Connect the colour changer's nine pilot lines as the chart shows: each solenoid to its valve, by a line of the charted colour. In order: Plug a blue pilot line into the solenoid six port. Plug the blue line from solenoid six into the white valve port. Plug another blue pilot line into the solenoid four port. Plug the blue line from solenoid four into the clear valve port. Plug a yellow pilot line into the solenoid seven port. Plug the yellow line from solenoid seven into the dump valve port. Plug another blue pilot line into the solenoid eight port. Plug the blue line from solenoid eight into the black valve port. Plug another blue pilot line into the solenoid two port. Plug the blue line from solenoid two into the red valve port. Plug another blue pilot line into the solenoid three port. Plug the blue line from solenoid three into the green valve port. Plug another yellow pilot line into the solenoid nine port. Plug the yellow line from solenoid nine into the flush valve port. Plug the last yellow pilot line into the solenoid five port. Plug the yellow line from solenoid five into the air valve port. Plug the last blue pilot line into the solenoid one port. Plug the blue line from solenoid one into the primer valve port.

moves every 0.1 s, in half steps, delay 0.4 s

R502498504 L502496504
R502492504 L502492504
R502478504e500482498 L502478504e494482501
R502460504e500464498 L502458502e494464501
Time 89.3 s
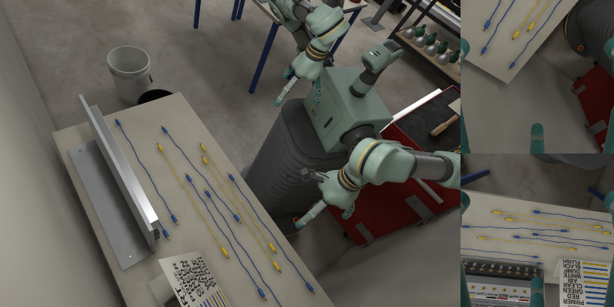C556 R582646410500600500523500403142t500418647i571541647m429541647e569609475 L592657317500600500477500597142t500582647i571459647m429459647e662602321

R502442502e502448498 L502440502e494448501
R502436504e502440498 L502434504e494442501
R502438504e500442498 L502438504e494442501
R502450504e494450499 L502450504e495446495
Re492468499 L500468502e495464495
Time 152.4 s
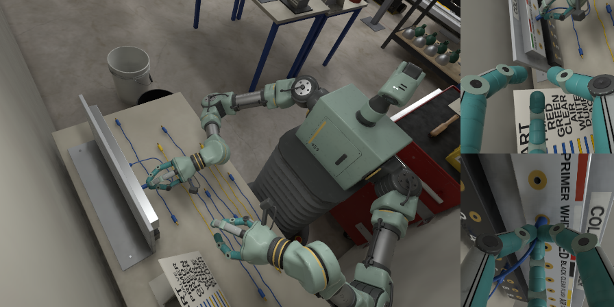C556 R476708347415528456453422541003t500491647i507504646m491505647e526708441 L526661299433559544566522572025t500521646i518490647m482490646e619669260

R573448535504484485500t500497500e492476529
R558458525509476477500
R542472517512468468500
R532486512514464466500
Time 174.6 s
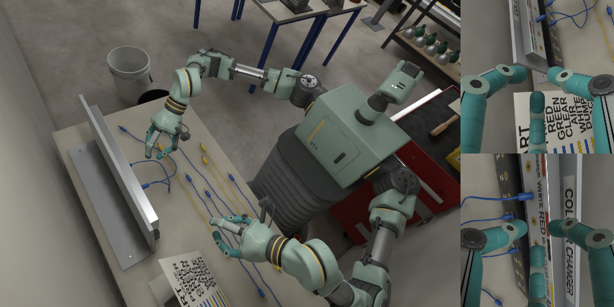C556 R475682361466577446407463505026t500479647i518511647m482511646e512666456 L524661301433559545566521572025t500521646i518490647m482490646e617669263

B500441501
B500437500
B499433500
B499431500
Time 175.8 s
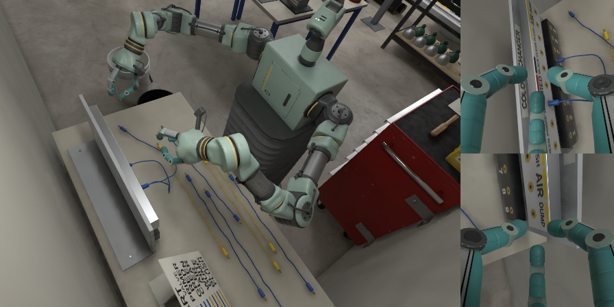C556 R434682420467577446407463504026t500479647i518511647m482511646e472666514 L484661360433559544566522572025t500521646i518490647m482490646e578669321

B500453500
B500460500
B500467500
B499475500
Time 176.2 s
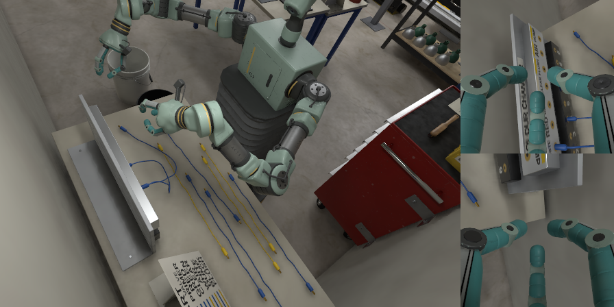C556 R419682442467577445407463504026t500479647i518511647m482511646e457666535 L469661382433560544566522572025t500521646i518490647m482490646e564669343

B500483500
B500491500
hold
hold
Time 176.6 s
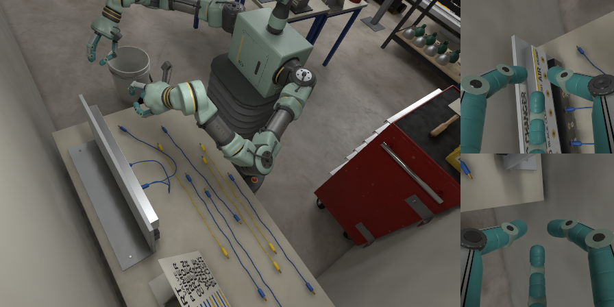C556 R410682456467577445407463504026t500479647i518511647m482511646e448666549 L460661396433560544566522572025t500521646i518490647m482490646e554669357

hold
hold
hold
L498514512
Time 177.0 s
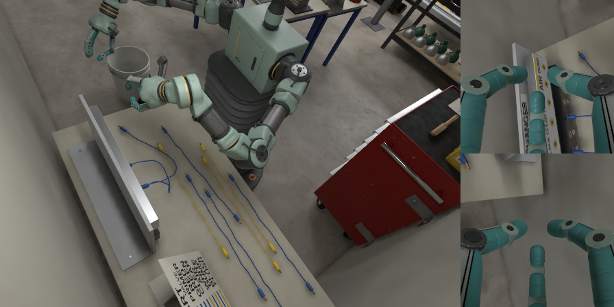C556 R407682459467577446407463504026t500479647i518511647m482511646e445666553 L457661399433559544566522572025t500521646i518490647m482490646e552669361

L493534521
L484562534504496498500
L477584545509492493500
L473604558515486488500
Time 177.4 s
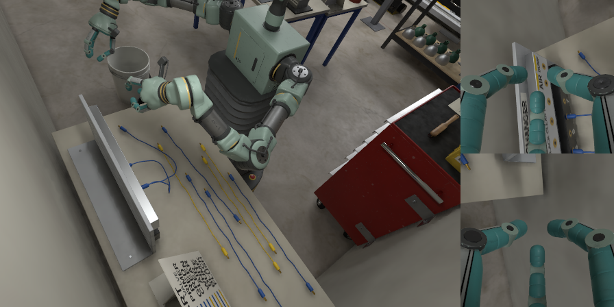C556 R408682459467577446407463504026t500479647i518511647m482511646e445666553 L457661399433559544566522572025t500521646i518490647m482490646e551669361

L472618566516484486500e478582535
L472628566515484488500e479590541
R504496500 L473630560511488491500e482594547
L474634550501496496500
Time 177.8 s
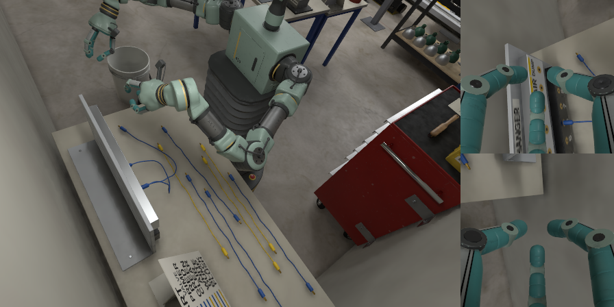C556 R408682459467577446407463504026t500479647i518511647m482511646e445666553 L455669403433560544565519573025t500521646i518490647m482490646e550674362

L475636541492504503500
L480636531481514508500
L485634522473522513500
L490626519468528518500
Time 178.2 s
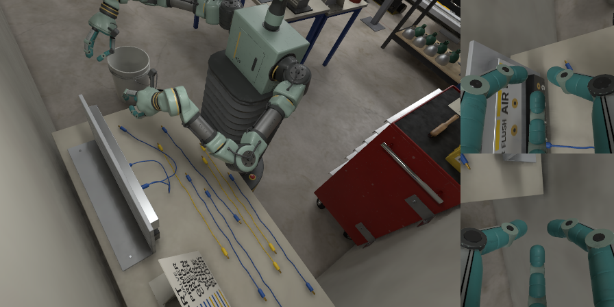C556 R407682459467577446407463504026t500479647i518511647m482511646e445666553 L450689413433561543560509580025t500521646i518490647m482490646e547687368

L496618517466530520500
L496612515468528520500
L493606511474522515500
L493592509481516510500
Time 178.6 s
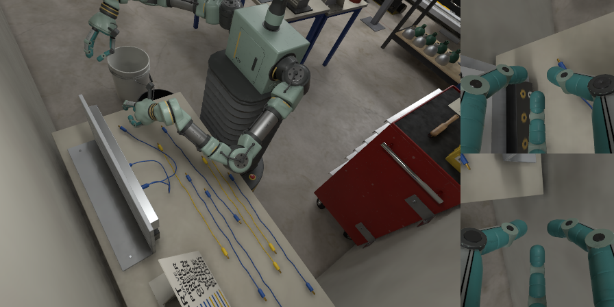C556 R408682459467577446407463504026t500479647i518511647m482511646e445666553 L446711419434562542564516576025t500521646i518490647m482490646e547701375

L495570507
L499544504
hold
hold
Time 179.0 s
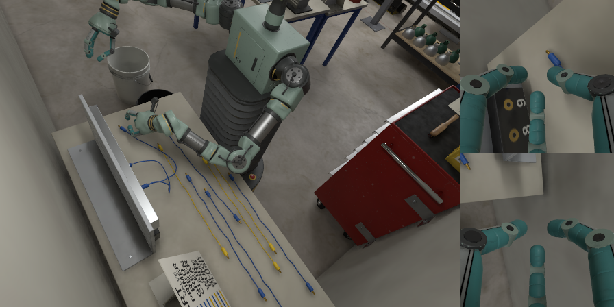C556 R408682459467577446407463504026t500479647i518511647m482511646e445666553 L444730421434563542572535561025t500521646i518490647m482490646e549711381

hold
hold
L489502507
L474510517
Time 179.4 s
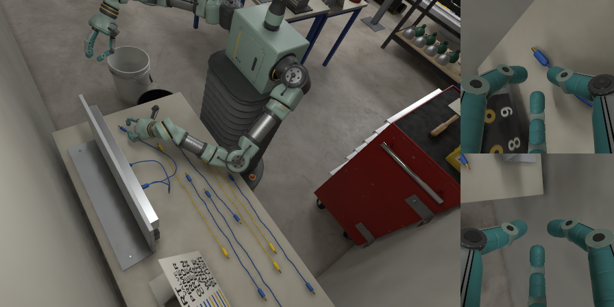C556 R407682459467577446407463504026t500479647i518511647m482511646e445666553 L443739422435563542573539556025t500521646i518490647m482490646e550715384

L459524527
L452536532
L455544530
L465546523
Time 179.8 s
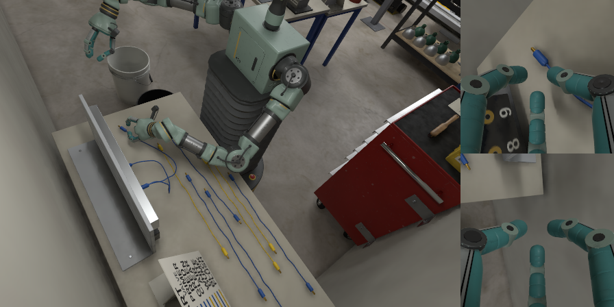C556 R408682459467577446407463504026t500479647i518511647m482511646e445666553 L442740423434563541573539556025t500521646i518490647m482490646e550715384

L478540515
L489532509
L497518504
hold
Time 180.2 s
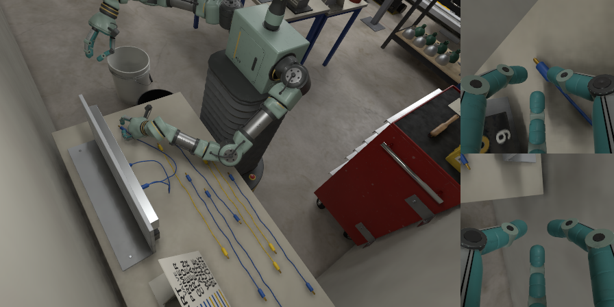C556 R407682459467577446407463504026t500479647i518511647m482511646e445666553 L435746427435563542573539556025t500521646i518490647m482490646e543716391

Lt500502501
Lm499500501
Lt500503502
hold
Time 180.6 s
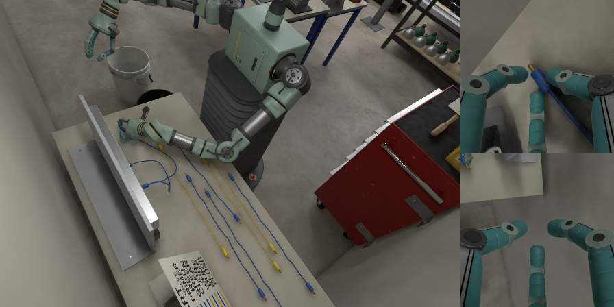C556 R408682459467577446407463504026t500479647i518511647m482511646e445666553 L432750429434563542573539556024t500519646i518490647m483490646e541717395

L502506500t500498501i496502500m503503500
L502508500t500497501m504503500
L500510500t500497501i496502500
Lt500497501i495503500m504503500
Lt500501500i497502499m502503499
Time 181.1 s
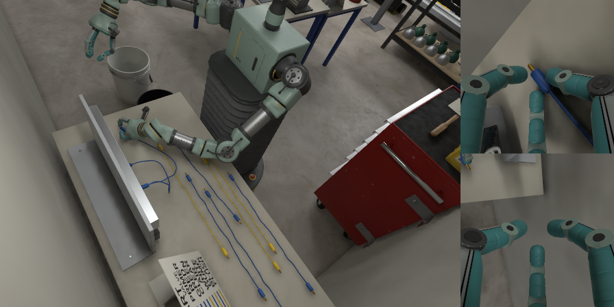C556 R408682459467577446407463504026t500479647i518511647m482511646e445666553 L432750429434563542573539556024t500519646i518490647m483490646e541717395

L504506498t500498498i494504496m506506496
L504496500
L506476501t500496499i495503497m507507496
L510442503m506506497
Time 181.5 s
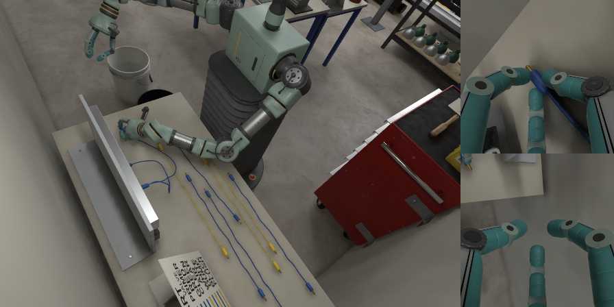C556 R408682459467577446407463504026t500479647i518511647m482511646e445666553 L432751429434563542573539556015t500514646i514492647m487491647e541717396

L515404506t500496499i499500500m504505498
L523378507t500496499i502499502m500504500e494466467
L531364506m500505499
L536358500
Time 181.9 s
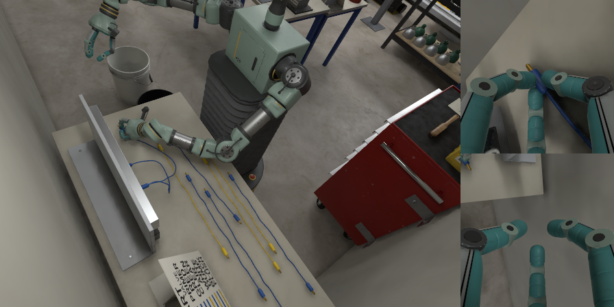C556 R407682459467577446407463504026t500479647i518511647m482511646e445666553 L432751429435563541573539556009t500514645i508496643m489491646e541717395

L541354487
L538364469500492502500
L536380451496480502500i499500500m503505498
L533406438494468503500t500497498i500499500
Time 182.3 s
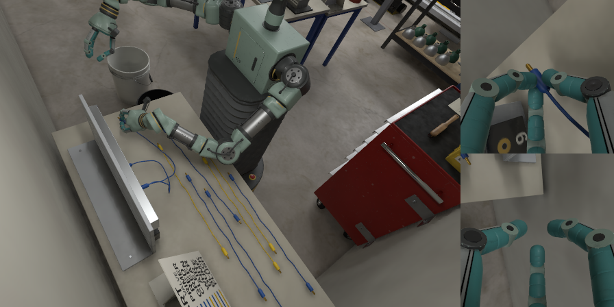C556 R408682459467577446407463504026t500479647i518511647m482511646e445666553 L434735430434563541573539556010t500515646i508495644m488492647e540712390

L528430434490458503500
L528450434490452503500
L531464438490450501500
L535470439490448501500
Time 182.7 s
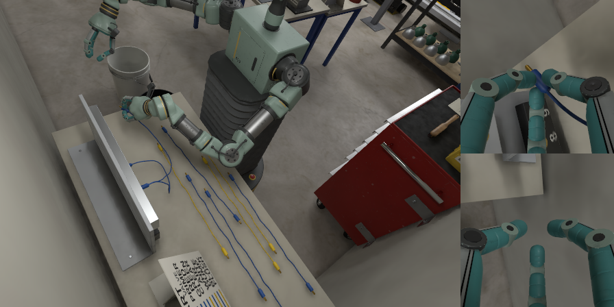C556 R407682459467577446407463504026t500479647i518511647m482511646e445666553 L440713426432563538570540559010t500514647i509495645m487492647e541703381

L541476440488448499500
L549480443488448499500
L554480449488448499500
L561480454490448497500
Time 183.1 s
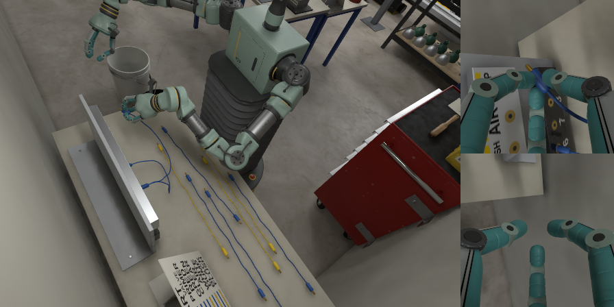C556 R408682459467577446407463504026t500479647i518511647m482511646e445666553 L444704416425563518554544572011t500515646i509494645m488492646e544698375

L564482460490448497500
L566484462491448495500
L566490462491448495500t500495498i499501499
L553498455491448493500i498502499m504505498
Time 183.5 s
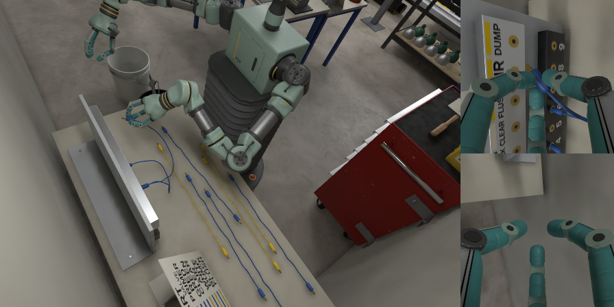C556 R408682459467577446407463504026t500479647i518511647m482511646e445666553 L451701406424564492533549581011t500515646i509494645m488492646e546695373

L536512449491448493500t500494498m504506497e480498515
L505524443491454493500i498502499m505506497e475516527
L471536441493462493500t500496498i499500500m504506497e474526533
L451538444495472495500i501499500m503505498e475518529
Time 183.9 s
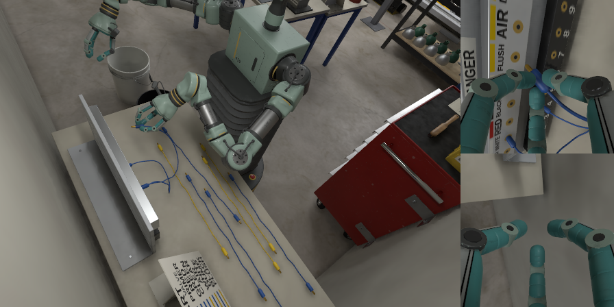C556 R408682459467577446407463504026t500479647i518511647m482511646e445666553 L461699398430564468510553584011t500515646i509494645m488492646e545692372

L450530454t500497498i502499501m502505498e482506518
L464518468t500496498i501499500m503505497e489496507
L482506482t500495498m504505497
Lt500496499m503505498
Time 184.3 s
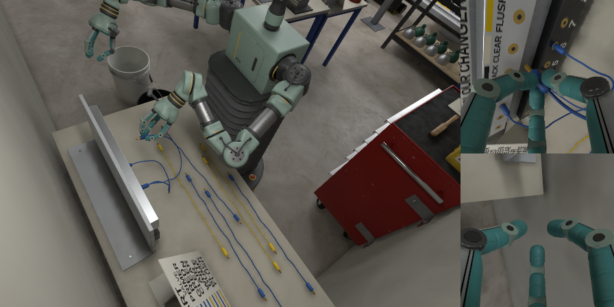C556 R408682459467577446407463504026t500479647i518511647m482511646e445666553 L463702389444565449490556582008t500514646i507496644m488492647e542693374

Li501500501m502504499
hold
L502496500
hold
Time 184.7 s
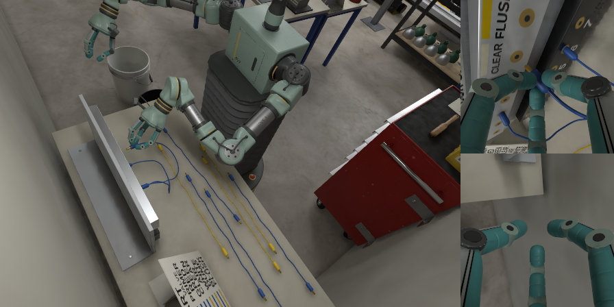C556 R407682459467577446407463504026t500479647i518511647m482511646e445666553 L456706383449565444486558580010t500514646i508495644m487493646e539693377

L501494494502504498500
L499494490505508495500
L496492486507510493500
L495494489505510493500
